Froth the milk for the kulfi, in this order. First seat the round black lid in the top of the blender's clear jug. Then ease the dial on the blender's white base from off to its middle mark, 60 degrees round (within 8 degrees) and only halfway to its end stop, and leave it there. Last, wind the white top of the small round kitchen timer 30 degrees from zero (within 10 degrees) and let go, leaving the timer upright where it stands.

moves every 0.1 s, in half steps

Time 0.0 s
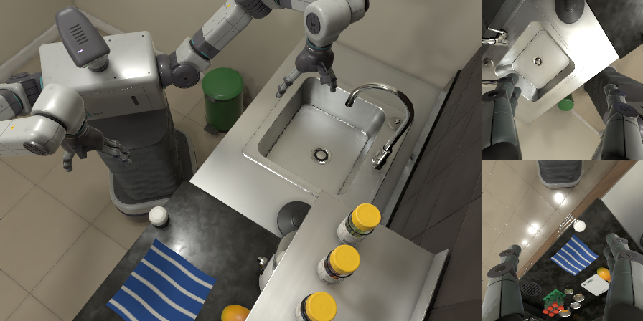C562 R412706358500600499598500520126t500425646i512574647m488574647e329689368 L549690408501600500402501480126t500575645i512426647m488426647e514675485

R496498503 L496496503t500499500i500501500m500501500
L496504498498500499500t500497501i500502501m500502501
L495514491495498497500t500493503i500505502m500505502
L496534480488496492500t500497500i500501500m500501500
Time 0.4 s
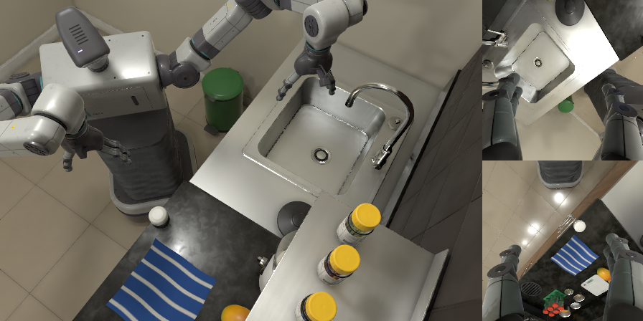C562 R412706358500600499598501520126t500425646i512574647m488574647e329689368 L549693406502600497402502479125t500571647i512429648m488429648e515676485

L496558467479494488500t500488504i500509503m500509503
L497576456475492483500t500502498i500500499m500500499
L498588450469490481500t500499498i500503499m500503499
L495590446467490482500t500497497i500505498m500505498
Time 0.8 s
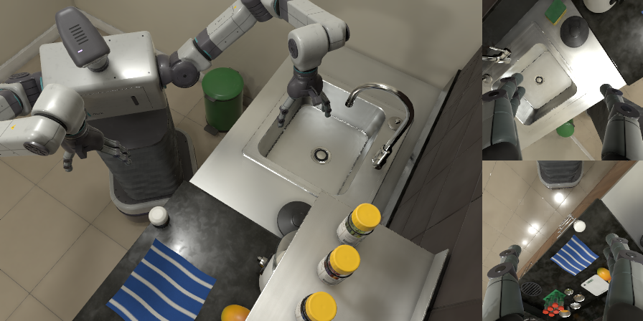C562 R412706358500600500598501520126t500425646i512574647m488574647e329689368 L549710396515597479404509472118t500568646i512433648m488433648e519685493

L492590447467492482500t500495501i500503501m500503501
L491592445468492480500t500484502i500512502m500512502e519546525
L493588446468490480500t500499499i500502499m500502499e512534517
L494590444468490480500t500496498i500507498m500507498e511526510
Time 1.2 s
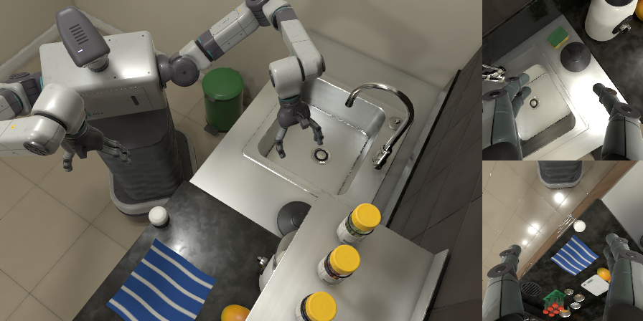C562 R412706358500600500598501520126t500425646i512574647m488574647e328689368 L548729383530586459408515463100t500558647i512441648m488441648e523695499

L496592445468490480500t500499499i500496499m500496499
L498592445467490482500t500490501i500506501m500506501
L498592448467490482500t500502500i500502500m500502500
L499594446468490480500t500499499i500509499m500509499
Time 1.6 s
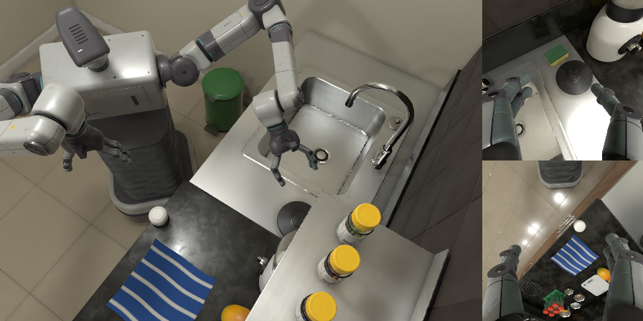C562 R412706358500600499598501520126t500425646i512574647m488574647e329689368 L548749371544570444414517453094t500555647i512444648m488444648e525698499

L498592448469492481500t500495499i500508499m500508499e535536450
L497584452471492482500t500491499i500510499m500510499
L500570460477492484500t500492500i500504500m500504500
L501550470481492489500t500494500i500505500m500505500
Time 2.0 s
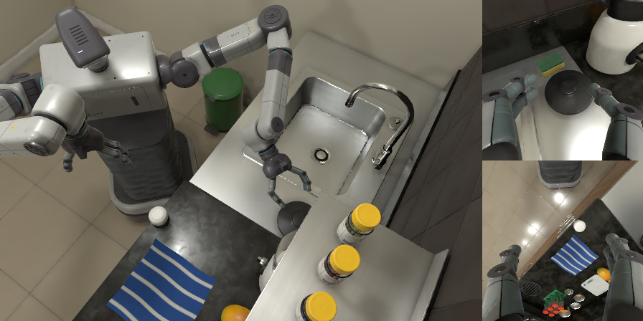C562 R412706358500600499598501520126t500425646i512574647m488574647e329689368 L548766360554553435418517445078t500548646i512453647m488453647e533707490

R496496503 L500532482488494492500t500501500i500504500m500504500
L498518490492496494500t500492500i500512500m500512500
L498510495495498496500t500500499i500502500m500502500
L499506497t500497500
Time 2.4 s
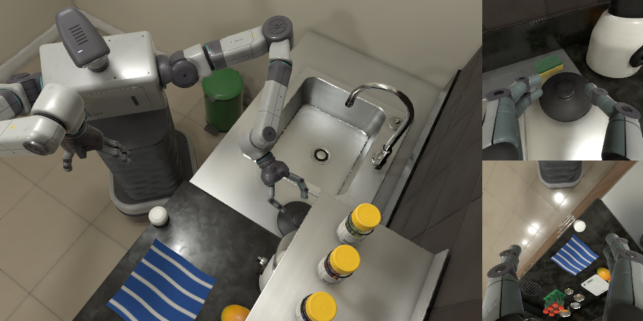C562 R412706358500600499598501520126t500425646i512574647m488574647e329689368 L548770358557547433420516443067t500544645i512460647m488460647e536715486

L500500500
hold
hold
L496496503498500499500
hold
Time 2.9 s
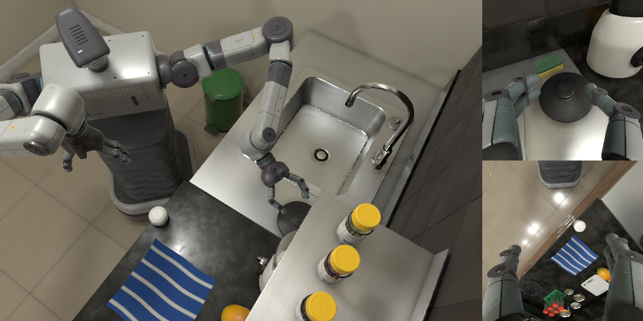C562 R412706358500600499598501520126t500425646i512574647m488574647e329689368 L548770357558547433420517443069t500544646i512457647m488457647e536715485

L501500498t500499500i500501500m500501500
L511514486t500495500i500504500m500504500
L522532473t500498500i500503500m500503500
L526548466t500493499i500505499m500505499
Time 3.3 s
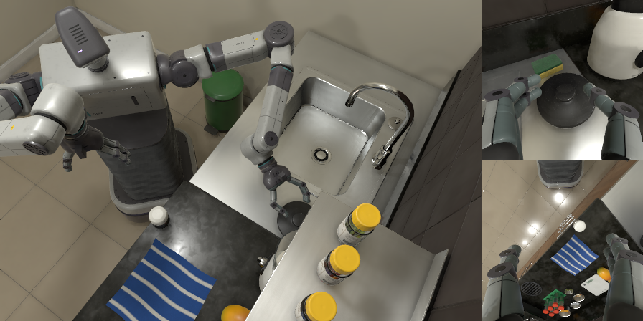C562 R412706358500600499598500520126t500425646i512574647m488574647e329689368 L551774354558546433420516443064t500541646i512459647m488460647e538720483

L526554466t500501500i500501500m500501500
L515546478t500501500
L505534494
Li500499500m500499500
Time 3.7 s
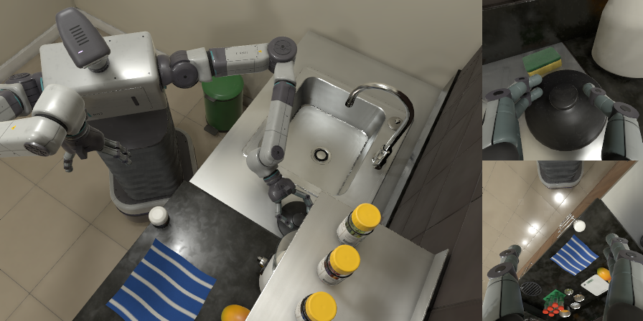C562 R412706358500600499598501520126t500425646i512574647m488574647e329689368 L555785349558547433420516443063t500541646i512460647m488460647e539730478

L496502503
hold
hold
hold
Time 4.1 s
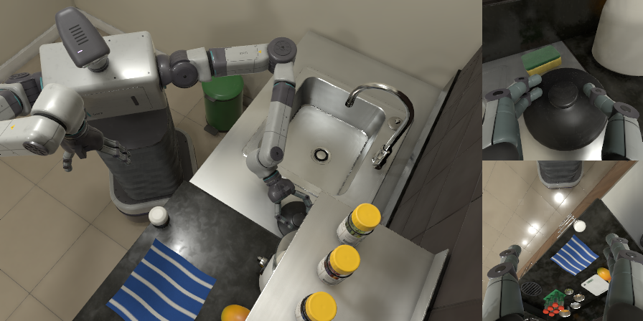C562 R412706358500600499598501520126t500425646i512574647m488574647e329689368 L555785349558546433420516443064t500541646i512460647m488460647e540731478

hold
L496492503
L496490505
hold
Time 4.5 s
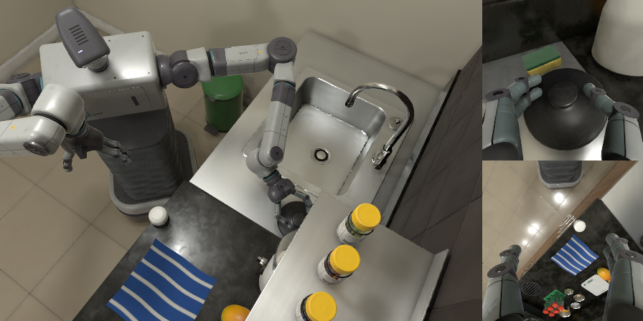C562 R412706358500600499598501520126t500425646i512574647m488574647e329689368 L555785349558546433420516443064t500541646i512460647m488460647e539730478

hold
hold
L499498502
L499500502
L496504503
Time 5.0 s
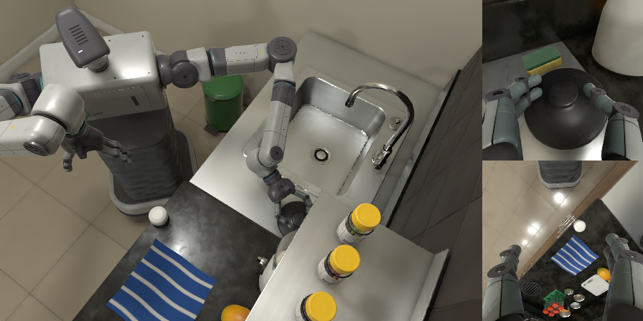C562 R412706358500600499598501520126t500425646i512574647m488574647e329689368 L555785350558546433420516443064t500541646i512460647m488460647e539730478

L496506503
L497506501
L499506502
L499506502
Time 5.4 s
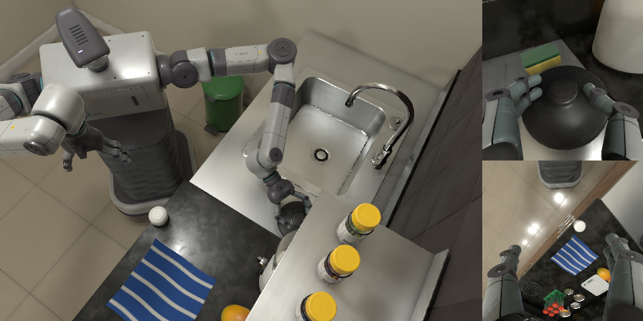C562 R412706358500600499598501520126t500425646i512574647m488574647e329689368 L555787349558546433420516443064t500541646i512460647m488460647e540731478

L496496503
hold
L499496502
hold
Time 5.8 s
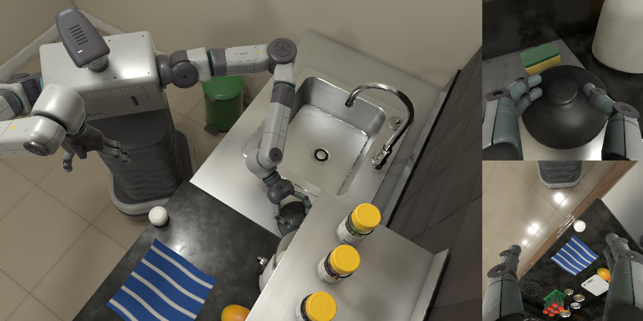C562 R412706358500600500598501520126t500425646i512574647m488574647e329689368 L554787349558546433420516443064t500541645i512460647m488460647e540731478

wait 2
Lt500499500i500502500m500502500
Lt500493500i500507500m500507500
Lt500488500i500512500m500512500
Lt500488500i500512500m500512500
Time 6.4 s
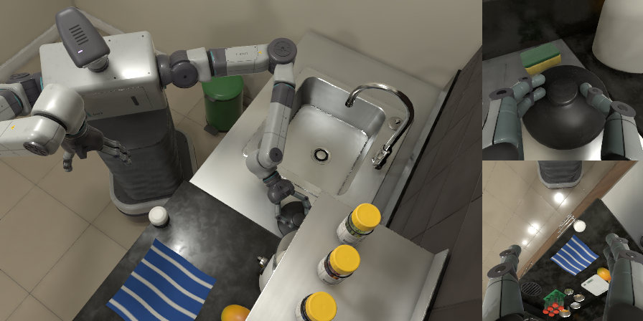C562 R412706358500600499598501520126t500425646i512574647m488574647e329689368 L555787349558546433420516443049t500533646i512468647m488467647e540731478

Lt500495500i500504500m500504500
Lt500490497i500507498m500507498
Lt500478492i500514495m500517495
Lt500468487i500522493m500527492
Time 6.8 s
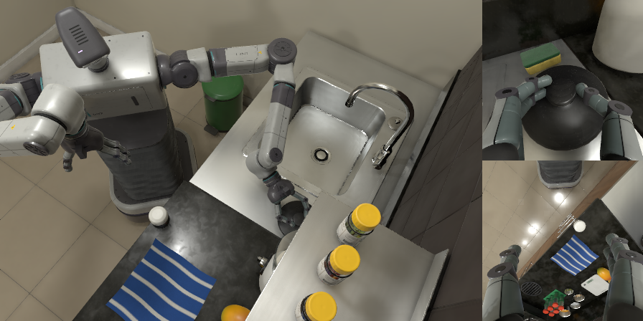C562 R412706358500600499598501520126t500425646i512574647m488574647e329689368 L555787350558546433420516443037t500527644i512479644m488467647e540731478

Lt500472488m500528491
Lt500472489i500513496m500535489
Lt500475490m500539488
hold
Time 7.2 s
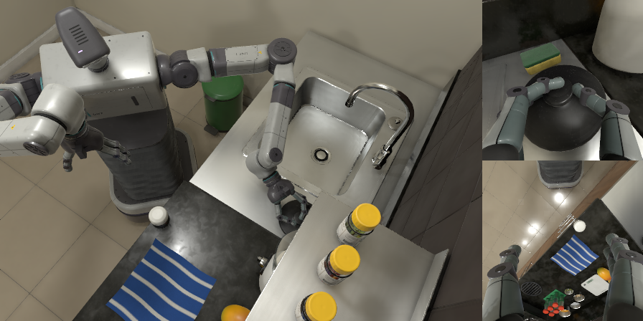C562 R412706358500600499598501520126t500425646i512574647m488574647e329689368 L555787350558546433420517443027t500523643i512495639m488463647e540731478

Lt500476491i500501500m500540487
L497494501t500478492i500499501m500538488
L496474503t500479493i500498502m500535490
L496448503t500480493i500497502m500533491
L496422503t500481493
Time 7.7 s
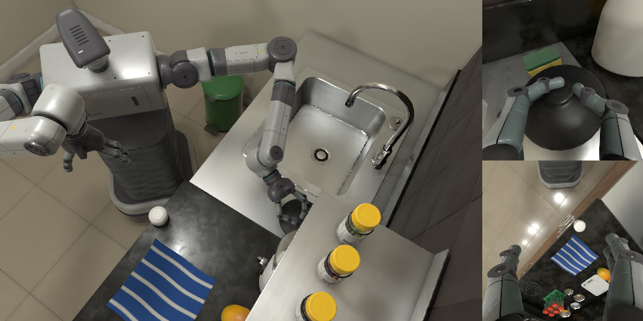C562 R412706358499600500598501520126t500425646i512574647m488574647e329689368 L554783349558546433420516443028t500523644i512494640m488464647e539729479

L495412502t500483494i500497501m500530493
L489400499t500484494i500497501
L481392498500502500500t500485495i500497501m500531492
L473386496500504500500m500533491
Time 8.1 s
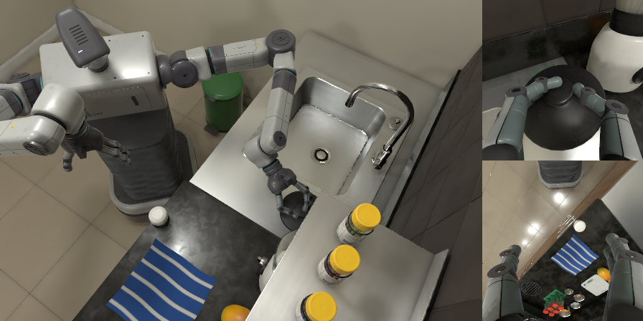C562 R412706358500600499598501520126t500425646i512574647m488574647e329689368 L552763349557547433420516443029t500524644i512491642m488464647e539724481

L467378495500504500500t500484495
L462380495500504500500
L464380496500504500500
L464378496500504500500t500484494m500529492e509600422
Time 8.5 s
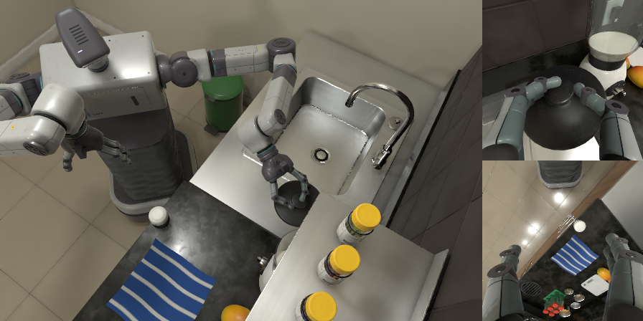C562 R412706358500600499598501520126t500425646i512574647m488574647e329689368 L545738348555547431418516445031t500525645i512490642m488465647e540732476

L464382496500504500500t500484495i500499501m500527493
L463380493499504497500t500485495i500498501
L463382493499504497500m500528492
L463386493t500486495
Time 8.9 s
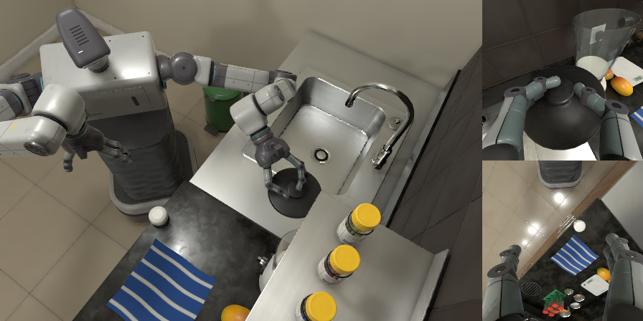C562 R412706358499600499598501520126t500425646i512574647m488574647e329689368 L539715346553547429416517448031t500525645i512488643m488465647e539745455

L464390496500502500500
L472412498500502500500
L480434499498502499500t500482494i500501499m500529492
L487458500t500481494i500502499e494476479
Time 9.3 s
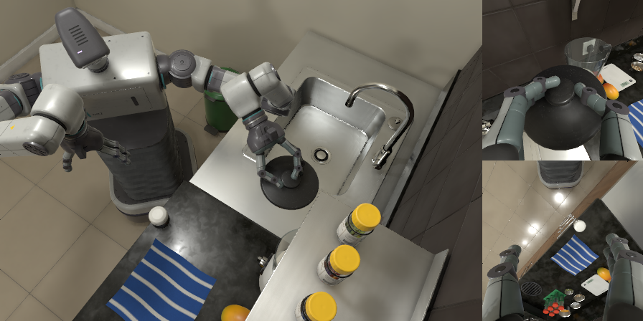C562 R412706358500600499598501520126t500425646i512574647m488574647e329689368 L533696345552547428415517450032t500526645i512488643m488466647e536740439

L491474500t500479493i500503499m500530491e500480496
Lm500531491e500486500
L495494502t500480493
Lt500481494m500528493
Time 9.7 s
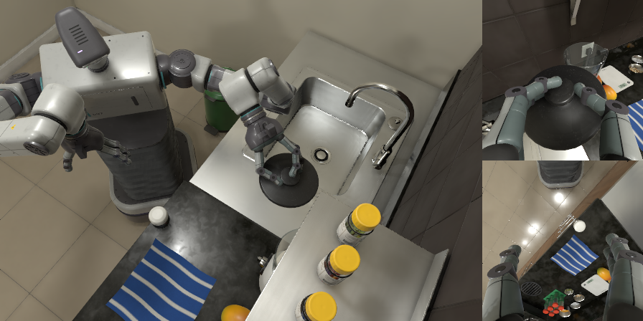C562 R412706358500600499598501520126t500425646i512574647m488574647e329689368 L532693345552547428415517450030t500526645i512491642m488466647e536737439

Lt500482494i500499500m500526493
hold
Lt500484495i500498501m500527493
L498496495i500498501m500529492
L502498477
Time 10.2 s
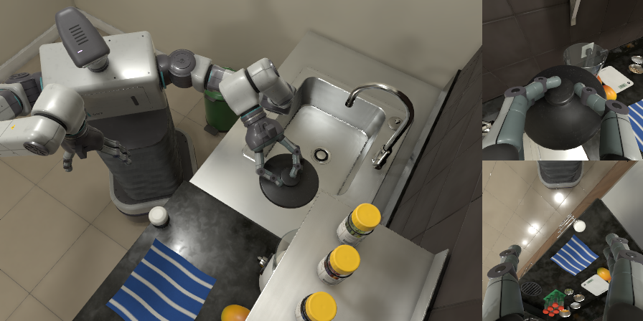C562 R412706358500600499598501520126t500425646i512574647m488574647e329689368 L532693344552547428415517450031t500526645i512489642m488465647e536737438

L506498452
L510500425
L511498408
L511500403
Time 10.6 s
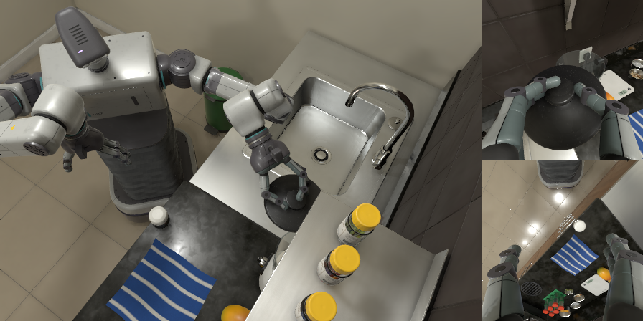C562 R412706358500600499598501520126t500425646i512574647m488574647e329689368 L535694327552547429415516450031t500526645i512489643m488466647e532736429

L512498401
L512498401499502497500
L511498410
L509498422e471476459
